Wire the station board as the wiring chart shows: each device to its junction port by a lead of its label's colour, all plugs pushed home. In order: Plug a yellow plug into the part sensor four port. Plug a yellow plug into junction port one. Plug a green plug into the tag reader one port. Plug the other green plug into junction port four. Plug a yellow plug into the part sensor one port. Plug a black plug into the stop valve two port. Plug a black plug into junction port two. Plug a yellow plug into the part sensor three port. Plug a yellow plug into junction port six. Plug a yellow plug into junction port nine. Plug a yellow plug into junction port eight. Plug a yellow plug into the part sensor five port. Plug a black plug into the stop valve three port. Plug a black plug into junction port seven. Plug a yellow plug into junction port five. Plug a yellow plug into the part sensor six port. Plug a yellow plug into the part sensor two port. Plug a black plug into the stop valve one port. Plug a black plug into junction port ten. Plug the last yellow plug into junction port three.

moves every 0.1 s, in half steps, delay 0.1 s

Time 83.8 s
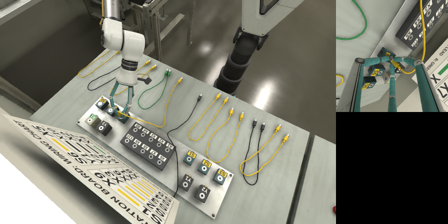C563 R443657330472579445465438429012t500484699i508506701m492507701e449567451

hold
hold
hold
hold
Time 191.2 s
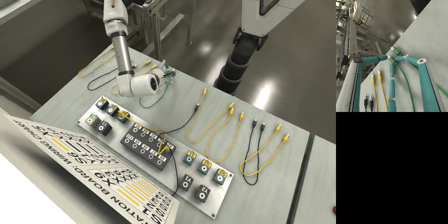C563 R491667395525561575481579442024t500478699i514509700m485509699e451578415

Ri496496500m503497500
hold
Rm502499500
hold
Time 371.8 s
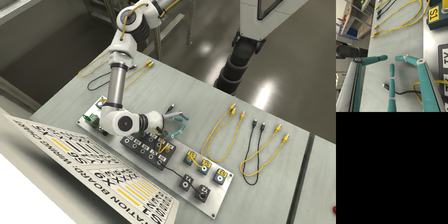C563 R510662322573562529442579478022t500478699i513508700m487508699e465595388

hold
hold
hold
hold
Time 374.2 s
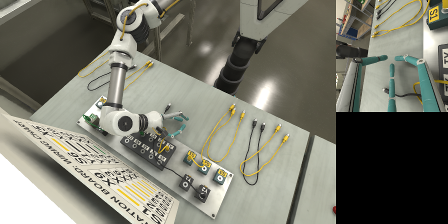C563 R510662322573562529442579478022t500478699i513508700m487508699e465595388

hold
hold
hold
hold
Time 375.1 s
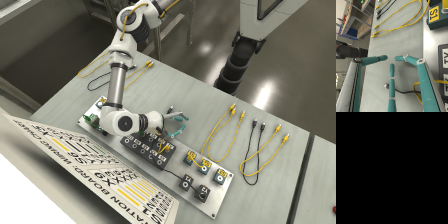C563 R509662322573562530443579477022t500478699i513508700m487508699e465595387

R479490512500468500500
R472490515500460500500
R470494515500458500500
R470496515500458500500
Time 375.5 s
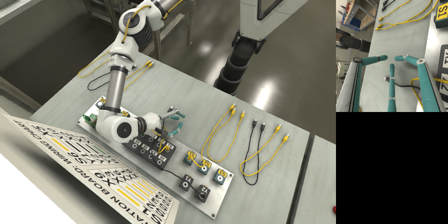C563 R505660325566562542448579466022t500478699i513508700m487508699e470593379

R472500515500458502500
R474502517500458502500e540472442
R474502515500458502500e540462442
R476502516500462502500e535462449
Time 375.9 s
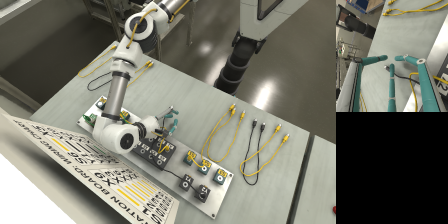C563 R499661328556562556457579456022t500478699i513508700m487508699e474592373

R481502512500470502500e530474459
R485502513500478500500e521484472
R491502509500484500500
R495500508500490500500
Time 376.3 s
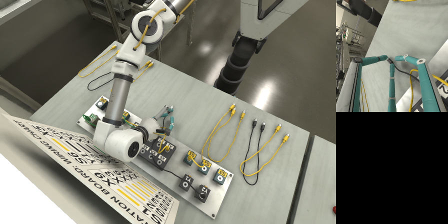C563 R494662330544562565466579449022t500478699i513508700m487508699e479585366

R500498504500494502500
R502498504
hold
hold
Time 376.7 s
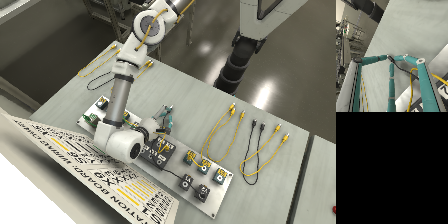C563 R493662331541562567468579447022t500478699i513508700m487508699e480584365

hold
hold
hold
R506496505
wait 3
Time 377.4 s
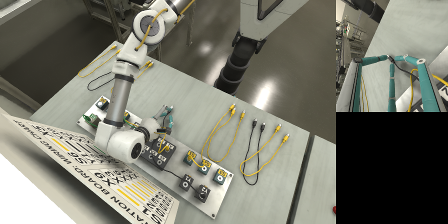C563 R493662331541562567468579447022t500478699i513508700m487508699e479584365

hold
R500504516
R499512530
R499518534
R499520526
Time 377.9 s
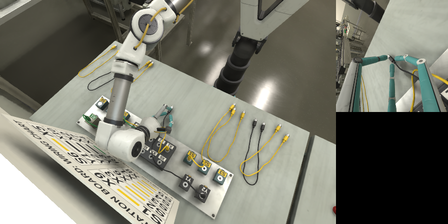C563 R493663333540562567468579447022t500478699i513508700m487508699e478584367

R501518512
R504514504
R502508500
R502504500
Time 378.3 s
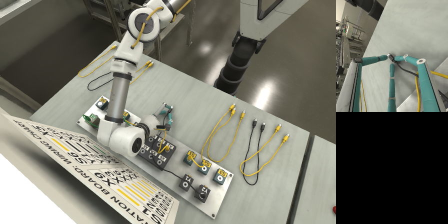C563 R493666336541562567468579447022t500478699i513508700m487508699e476585369

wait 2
R504498502500500500500
Ri501501500
Ri501502499m500501501
hold
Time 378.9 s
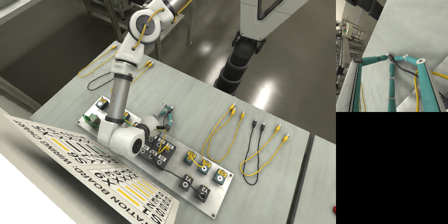C563 R493667336541562567468579447022t500478699i513507699m487507699e477586369

Ri494498499m504498500
Ri496499501
Ri497498501m504499500
Ri496497500
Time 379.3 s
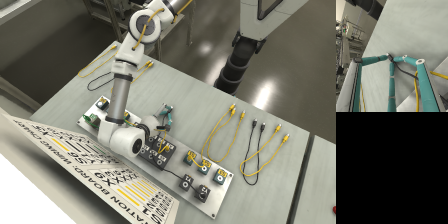C563 R493667336541562567468579447017t500478699i510507699m490506699e477586369

Ri495496499
Ri494496498m502499500
Ri493496497
Ri492496497
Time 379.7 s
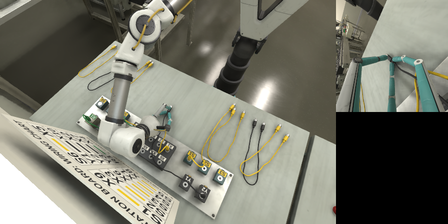C563 R493667336541562567468579447015t500478699i507503699m490506700e477586369

Ri492498497
Ri492500498
Ri491502498
hold
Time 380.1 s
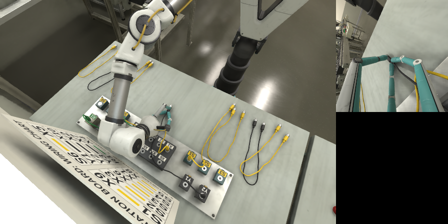C563 R493667336541562567468579447013t500478699i504501697m488506701e476586369

hold
hold
Ri507504502m501500500
hold
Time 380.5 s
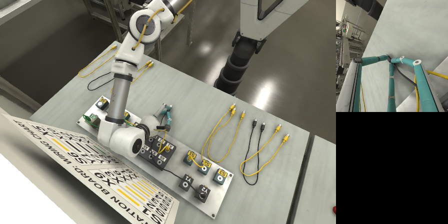C563 R493667336541562567468579447014t500478699i503502698m487506701e477586369

Ri508504502
Ri505502501m499500500
Ri501500500m499500500
Ri498499499
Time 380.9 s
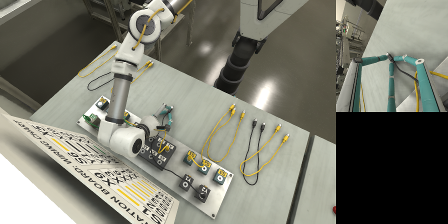C563 R493667336541562567468579447020t500478699i512506700m487505701e477586369

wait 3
R502498500
R502500502
R504500502
Rm500501500
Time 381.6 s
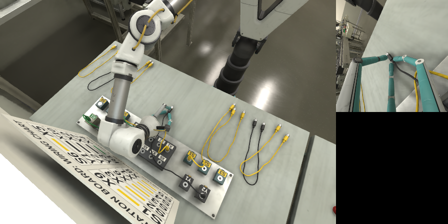C563 R492668336541562567468579447018t500478699i510505699m487505701e477586368

hold
hold
Ri498499500m506500498
Rm511500497
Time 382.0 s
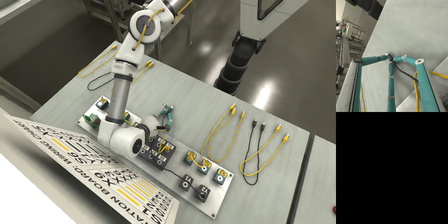C563 R493668336541562567468579447018t500478699i510505699m487504701e477586369

Rm511501497
Ri497499500m509501497
Ri495500500m507500498
Ri494501500m505499499
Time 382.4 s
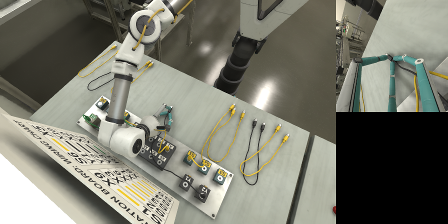C563 R493668336541562567468579447015t500478699i512504700m494506699e477586369

Ri492502499m503498500
Ri490502498m502497500
Ri489501497m501497500
hold
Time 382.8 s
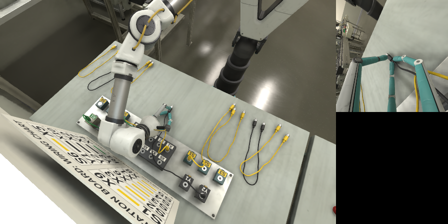C563 R493668336541562567468579447015t500478699i509505701m491504700e477586369

hold
hold
Ri499498500m505501499
Ri498496499m509502497
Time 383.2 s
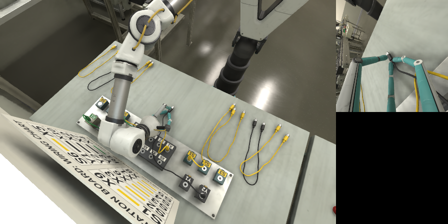C563 R493668336541562567468579447014t500478699i507505700m490502701e477586369

Ri496495499m511501497
Ri493495498m511501497
Ri491498497
Ri489501497m509499497
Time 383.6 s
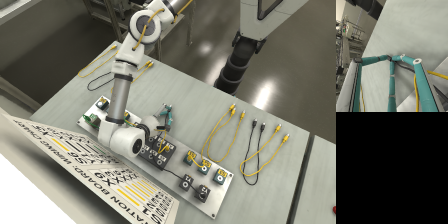C563 R493668336541562567468579447014t500478699i510500701m493505700e477586369

hold
hold
hold
R502482498498500502500
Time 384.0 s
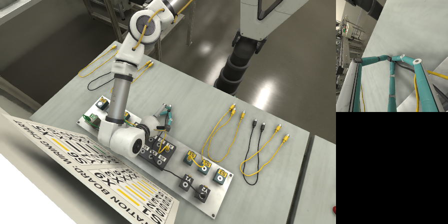C563 R493668336541562567468579447013t500478699i509501700m493505700e477586369

R501464494494502503500
R497438488483504510500
R497420486474506517500
R498408484466506523500
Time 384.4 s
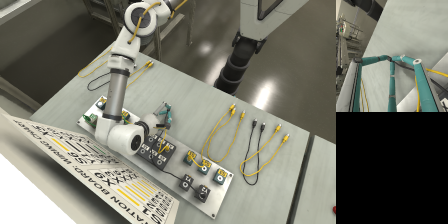C563 R492662334539566564465575444014t500478699i509501700m493506700e474582371

R500404482463506524500e445396565
R500404480461506524500e455404564
R498406476464508522500e466414561
R497406472462508522500
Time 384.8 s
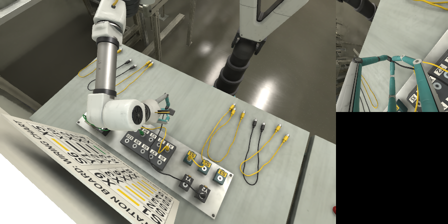C563 R491648330530583546453555431014t500478699i509501700m493506700e464564381

R497412468464508522500
R496416461463506524500
R494420455463506524500
R493428451463506524500
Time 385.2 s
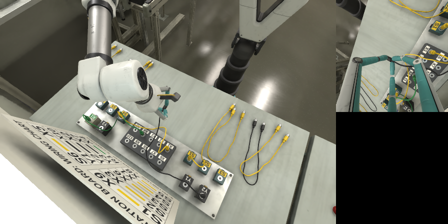C563 R489634322520595525444532423014t500478699i509502700m493506700e460552390

R489432449461506524500
R486438444461506524500e497456526
R484440442461506524500
R484446438461508524500
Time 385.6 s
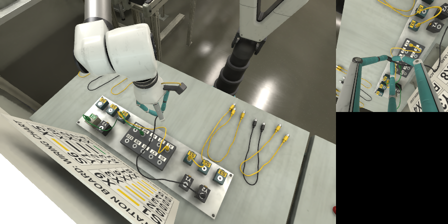C563 R486623312506600503439506421014t500478699i509502700m493506700e460543396

R482452436463508524500
R481456434463506524500
R479460433461506524500
R482478436461506524500
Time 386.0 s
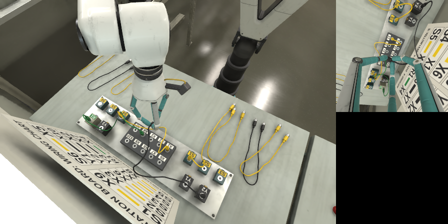C563 R481615299492598482437481425014t500478699i509502700m493506700e460538397

R484500440461506524500e504490502
R496538461463506526500
R510566485463506526500
R524582517464506522500
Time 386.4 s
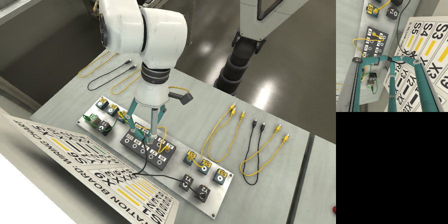C563 R477617289477589461438456435014t500478699i509501700m493506700e461535397

R534584538468506519500
R544582557479504512500
R548578563
R539576550
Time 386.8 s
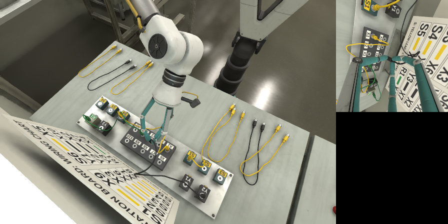C563 R482630294467579448442440445014t500478699i509502700m493506700e460538399

R523572530
R511558507
R502542496
R501524494
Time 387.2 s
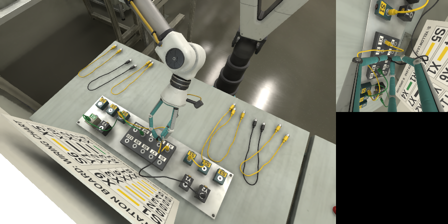C563 R486642299467578448442439446014t500478699i509502700m493506700e459543397

R500512496
R502506498
Re500498500
hold
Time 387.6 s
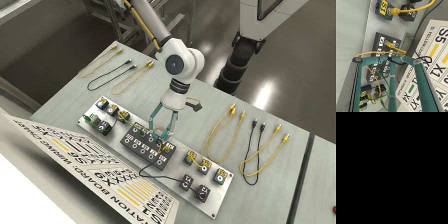C563 R485645298467579448442439446014t500478699i509502700m493506700e459545395

hold
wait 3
R502496500
R502496498
hold
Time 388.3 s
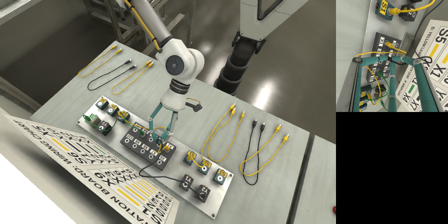C563 R485645298467579448442439446014t500478699i509502700m493506700e460544395

hold
hold
R502498502498500500500
R504498502493510493500
R504500504487522487500
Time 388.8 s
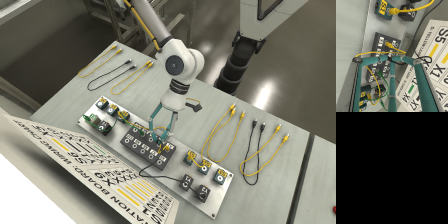C563 R485645297467578447442439446014t500478699i509502700m493506700e460544395

R506502505484532482500
R506502503484532482500
R506504503487524487500
R504506500
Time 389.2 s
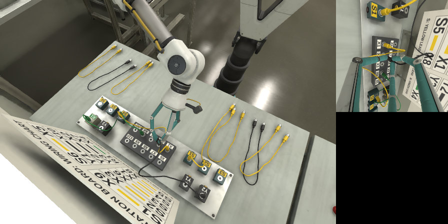C563 R486646298466577446428442462014t500478699i509502700m493506700e459547395

R502508500
R504508500
R504506500
hold
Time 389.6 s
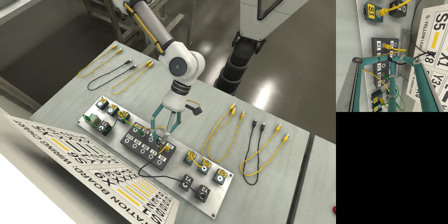C563 R486647298465577446426442466014t500478699i509502700m493506700e458549395

R502502500
hold
R504502500
R504500502
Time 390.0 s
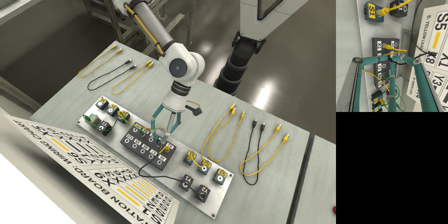C563 R486648298465577446426442466014t500478699i509502700m493506700e458550394

R504502502
hold
R502502502
R502502500
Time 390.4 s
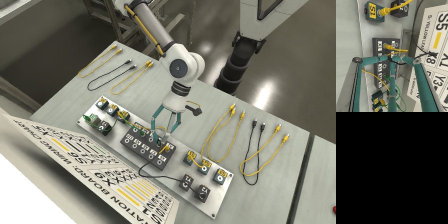C563 R486649298465577446426442466014t500478699i509502700m493506700e458550394

hold
hold
hold
R504502502
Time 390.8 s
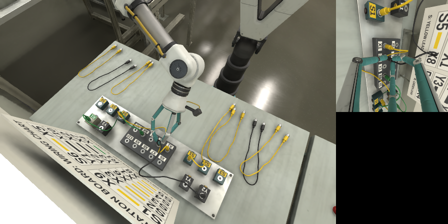C563 R486649298465577446426442466014t500478699i509502700m493507700e458550394

R504504504
R506506505
R504506504
R504506504
R504506502
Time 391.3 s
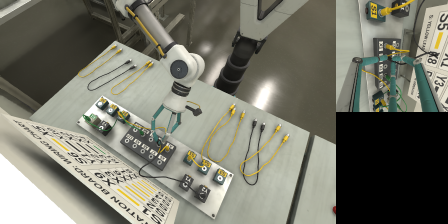C563 R486650298465577446426442466014t500478699i509502700m494508700e458551394

hold
hold
hold
R502506502
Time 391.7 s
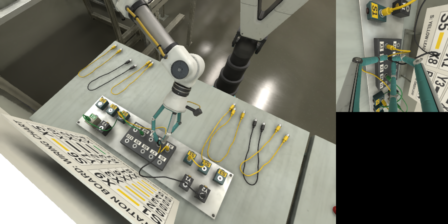C563 R486650298465576446426442466015t500478699i509502700m495509700e458551394

R502508504
R502510504
R502510504
R502512504i493499498
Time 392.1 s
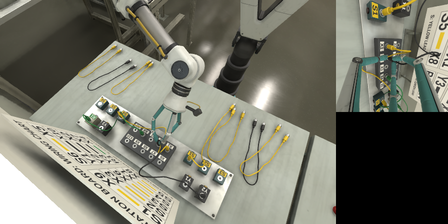C563 R486651298465576446426442466015t500478699i509503701m495509700e458551394

Ri492498498
R504510504i491497497m505495498
Ri490496497m504495498
hold
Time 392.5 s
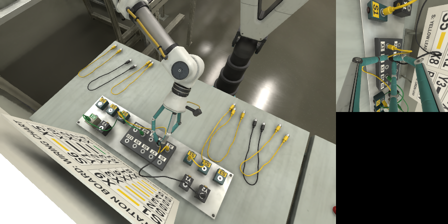C563 R486651299465576445426442466017t500478699i511504701m496510699e458552394

hold
R502508502
R502510504
R502512504
R501514506
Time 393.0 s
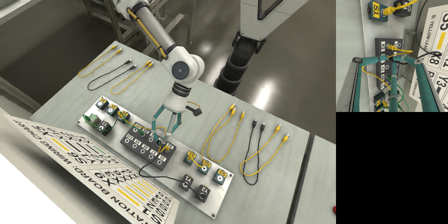C563 R486652299465576445426442466017t500478699i511505701m496510699e458552394

R501514506
R502514504
hold
hold
